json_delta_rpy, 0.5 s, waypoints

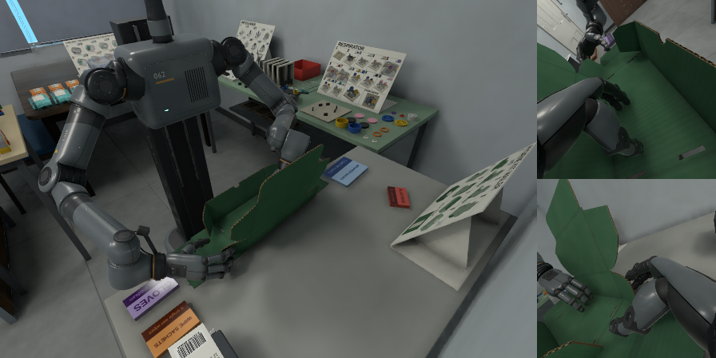R 545 -180 850, -25 89 -38, 96 29 4, 69, tips 17 4 123, 28 91 125, 6 89 125, -16 90 121. L 502 53 819, 1 2 -100, -14 99 1, 68, tips 17 -5 123, 27 -89 125, 6 -89 124, -16 -89 121. Base. Camera 1012 -361 1458, -62 48 -62, 64 77 -4

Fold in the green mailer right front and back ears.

{"right": {"position": {"x": -41.3, "y": 55.7, "z": 6.8}, "rotation": {"roll": -0.1, "pitch": 0.3, "yaw": -4.6}, "grip": 0.71, "thumb": {"thumb_x": 0.1, "thumb_y": -0.3, "thumb_z": 0.0}, "index": {"index_x": -0.1, "index_y": -2.8, "index_z": -0.1}, "ring": {"ring_x": 0.0, "ring_y": 0.2, "ring_z": 0.0}}, "left": {"position": {"x": -3.0, "y": 2.6, "z": -12.9}, "rotation": {"roll": 1.9, "pitch": 1.2, "yaw": -0.3}, "grip": 0.74, "thumb": {"thumb_x": 0.1, "thumb_y": -0.3, "thumb_z": 0.0}, "index": {"index_x": 0.1, "index_y": -0.3, "index_z": 0.3}, "middle": {"middle_x": 0.0, "middle_y": -6.0, "middle_z": 1.3}, "ring": {"ring_x": -0.4, "ring_y": 0.2, "ring_z": 0.0}}}
